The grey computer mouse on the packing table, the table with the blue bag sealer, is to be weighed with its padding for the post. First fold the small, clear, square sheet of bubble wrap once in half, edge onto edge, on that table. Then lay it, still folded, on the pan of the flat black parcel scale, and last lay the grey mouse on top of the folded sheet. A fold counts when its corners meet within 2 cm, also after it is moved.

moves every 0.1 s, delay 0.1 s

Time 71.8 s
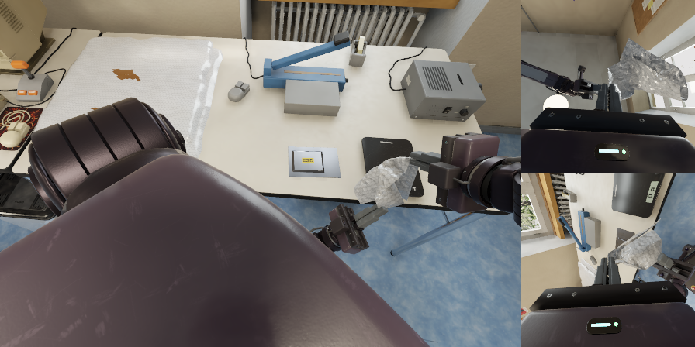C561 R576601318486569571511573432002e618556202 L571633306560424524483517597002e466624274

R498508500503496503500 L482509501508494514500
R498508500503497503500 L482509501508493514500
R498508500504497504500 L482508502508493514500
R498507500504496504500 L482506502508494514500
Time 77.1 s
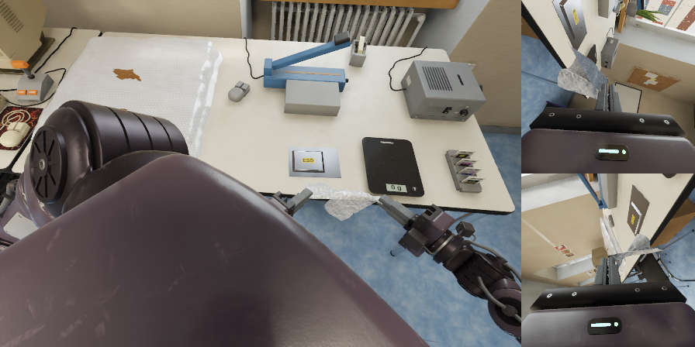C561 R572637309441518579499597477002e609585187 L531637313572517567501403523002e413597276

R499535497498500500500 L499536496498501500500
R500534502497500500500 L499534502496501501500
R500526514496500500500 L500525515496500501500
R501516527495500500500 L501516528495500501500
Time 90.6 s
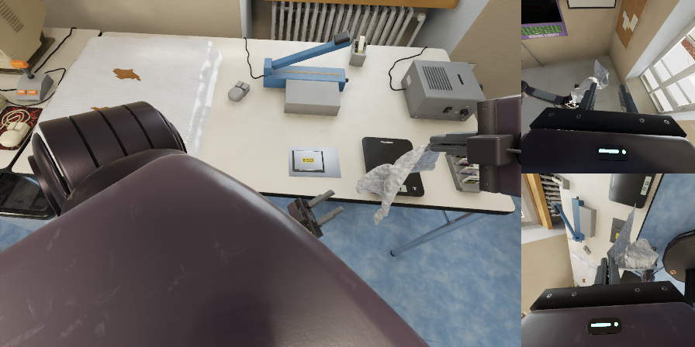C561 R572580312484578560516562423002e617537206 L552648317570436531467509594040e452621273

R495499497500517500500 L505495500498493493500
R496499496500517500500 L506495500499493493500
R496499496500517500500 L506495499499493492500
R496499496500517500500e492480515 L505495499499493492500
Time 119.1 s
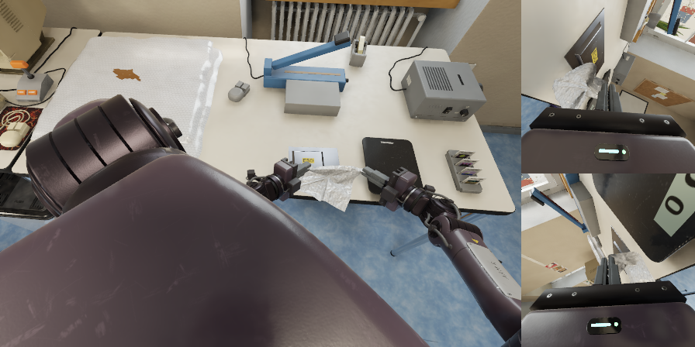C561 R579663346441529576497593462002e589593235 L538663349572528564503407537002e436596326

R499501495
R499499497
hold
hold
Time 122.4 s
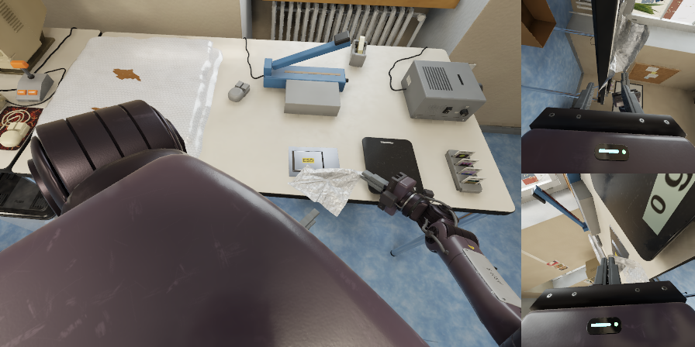C561 R579664345441527576496593464002e589594235 L543678317572506569500400509051e445619285

hold
hold
L499498500499498501460
L500495501497495502460
L500493501495493502460
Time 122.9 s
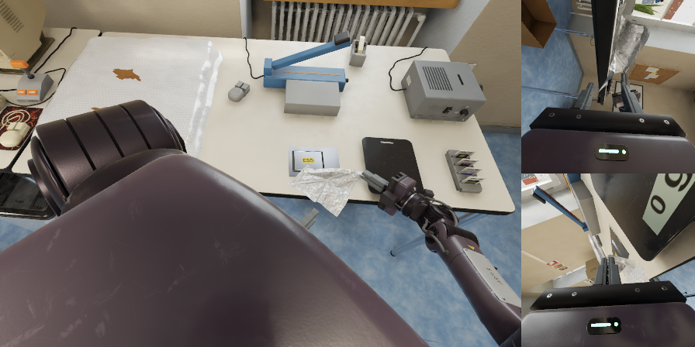C561 R579664345441527576496593464002e589594235 L543677317570508571501401510051e445619285

L500492501493491503500
L500491502493490503460e499500487
L500491502493490503500e499500481
L499491501493490503500
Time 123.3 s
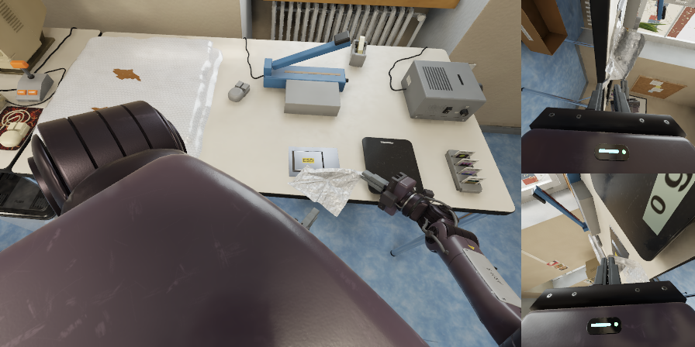C561 R579664345441527576496593464002e588594235 L543674318559518578503402521011e444619279

L499491501493490503500
L500491501493490503500
L501491504494490503500e509502484
L504494515497494502500e508503493
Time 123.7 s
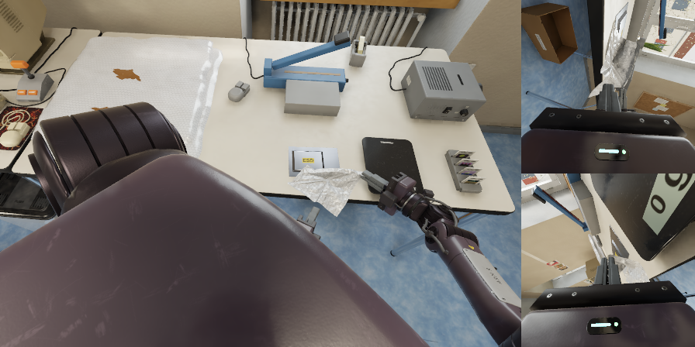C561 R579664345441527576496593464002e588594235 L543670319546530584503405532000e446620273

L509497526e507503509
L511498533
L511500533
L512502531
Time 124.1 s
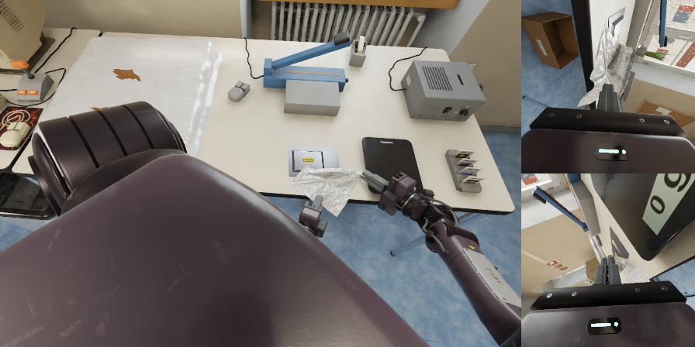C561 R579664345441527576496593464002e588594235 L547669332542532585503406534000e449621278

L513504529
L511506525
L509508520
L506508514
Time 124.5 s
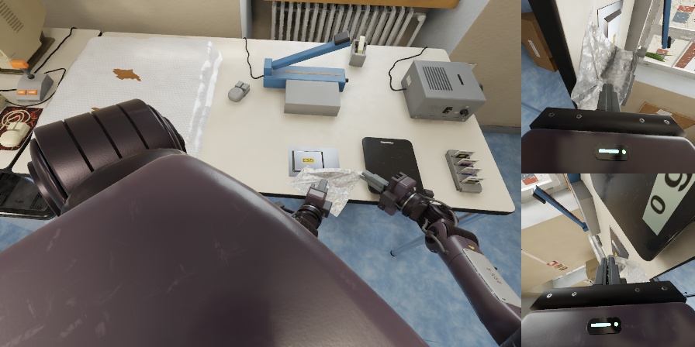C561 R579664345441527576496593464002e588594235 L552672344543532585503406534000e454622283

L504507509
hold
L500500500
hold
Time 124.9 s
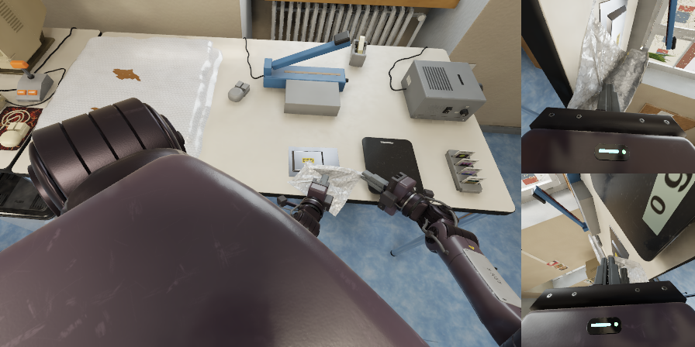C561 R579664345441527576496593464002e588594235 L554674348543532585503406534000e456622284

hold
hold
hold
L500501499
L500502499
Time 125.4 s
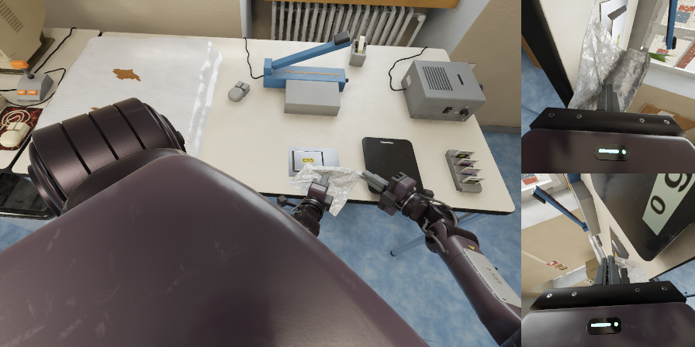C561 R579664345441527576496593464002e588594235 L554675348543532585503406534000e456622284

L500502499
L500502500
L500503500
L499503499
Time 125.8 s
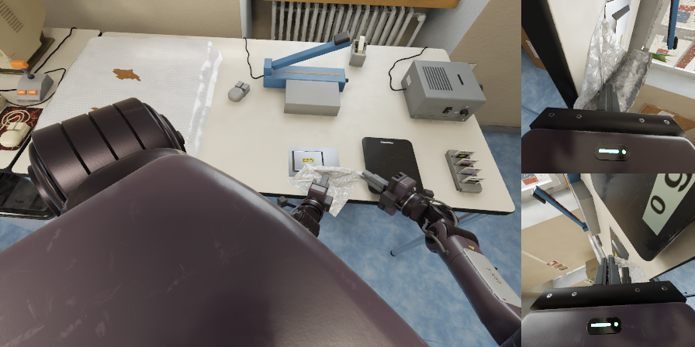C561 R579664345441527576496593464002e588594235 L554676348543532585503406534000e457623284

L499502499
L499503499
L499504499
L500499499
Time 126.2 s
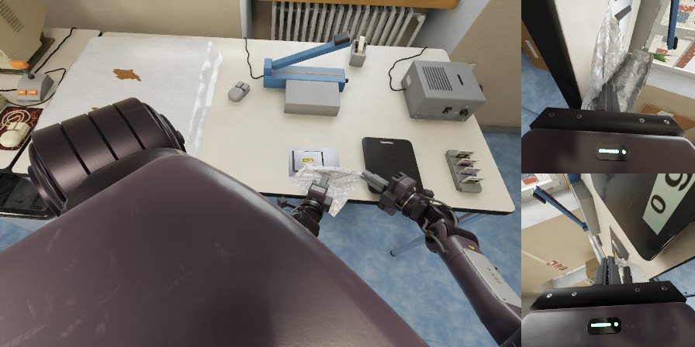C561 R579664345441527576497593464002e589594236 L554677348543531585503406533000e458623284

L499499499
hold
hold
hold
hold
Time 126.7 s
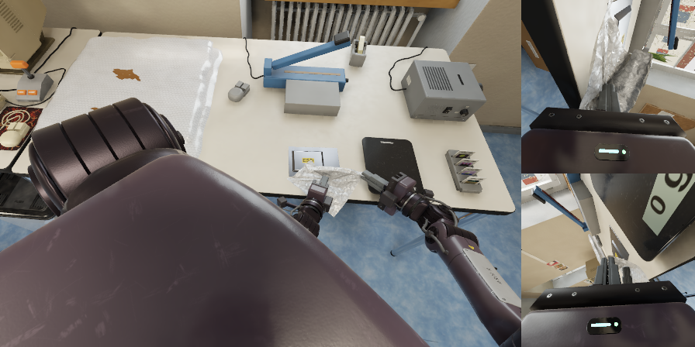C561 R579664345441527576496593464002e588594235 L554677348543532585503406534000e457623284

hold
R498497495502502499500
R495495490504503498500
R493493485505505497500
R491492482506506497500
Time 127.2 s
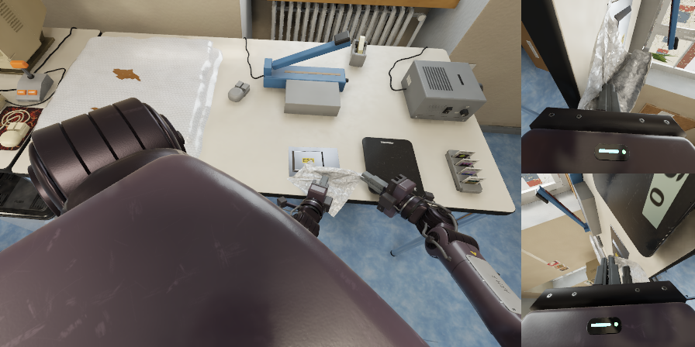C561 R578663343444525579497595468002e595593227 L554677348543532585503406534000e457623284

R490494482507506498500
R488498483506506498500
R489499486505506498500
R490500488504505499500
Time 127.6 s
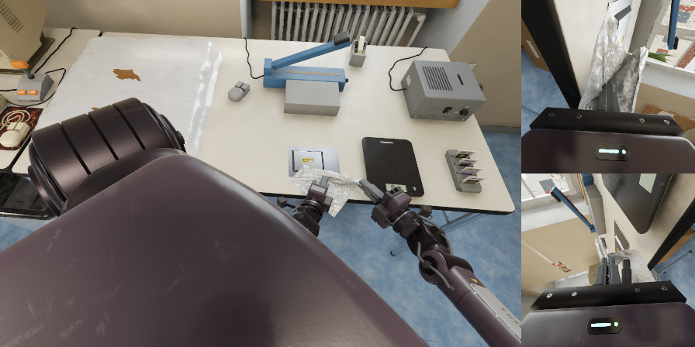C561 R574661335453520586498597476002e599595216 L554677348543532585503406534000e457623284

R493500491503504499500
R495501493503502499500
R497500496502501499500
hold
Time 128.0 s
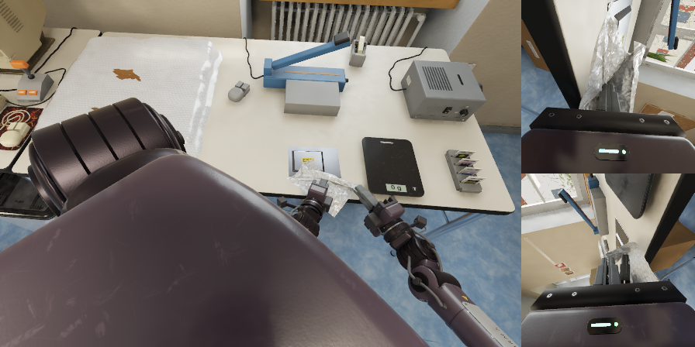C561 R571662332458517589499598481002e599597212 L554677348543532585503406534000e457623284

hold
hold
hold
hold
R499500501
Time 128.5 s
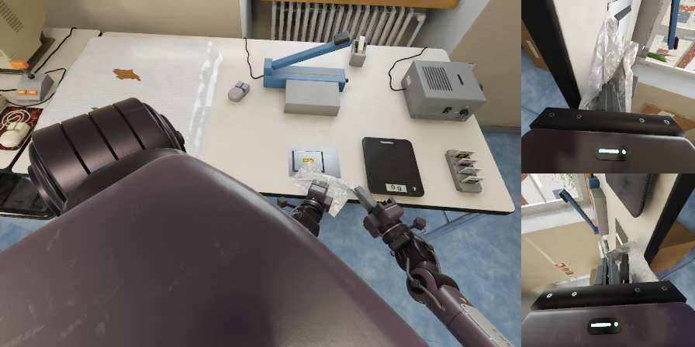C561 R571662332458517589499598481002e599597212 L554677348543532585503406534000e457623284

hold
hold
R500499500
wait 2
R499500499
R497502496501502500500
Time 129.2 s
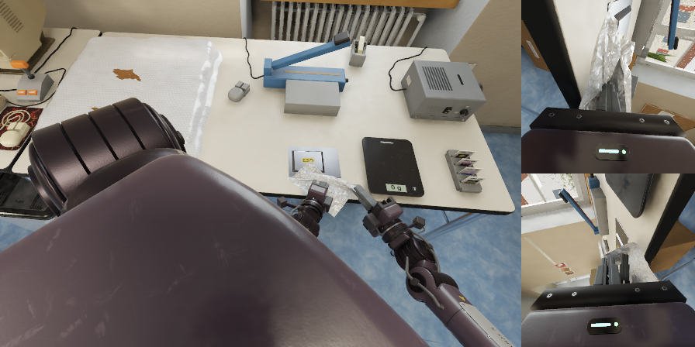C561 R571662332458517589499598481002e598597212 L554677348543532585503406534000e457623284

R493504493503504499500
R490506491504506499500
R488508490505507499500
R489508490505506499500
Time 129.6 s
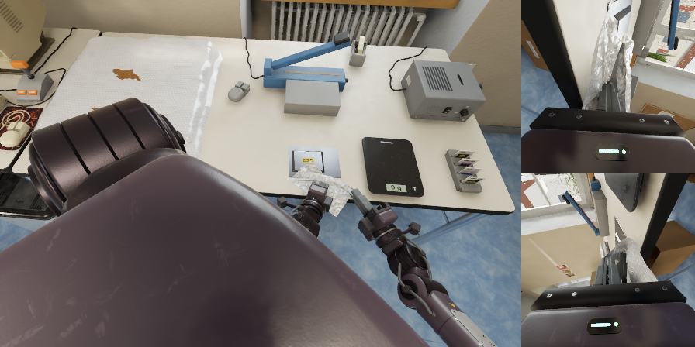C561 R568664329465513593498599485002e595602209 L554677348543532585503406534000e457623284

R490507491504506499500
R492505493503505499500
R494503495502503499500
hold
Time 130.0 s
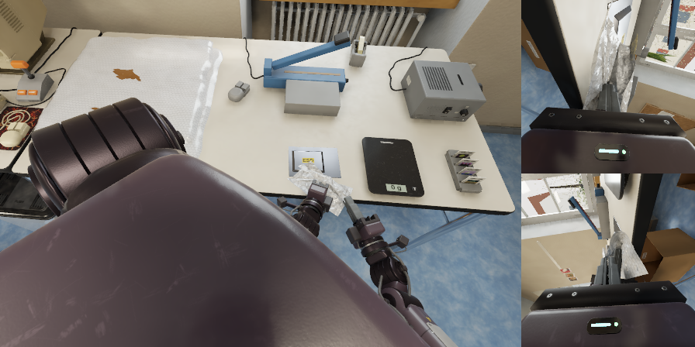C561 R564667326472509596499600491002e591606206 L554677348543532585503406534000e457623284

hold
R500500499
hold
hold
hold
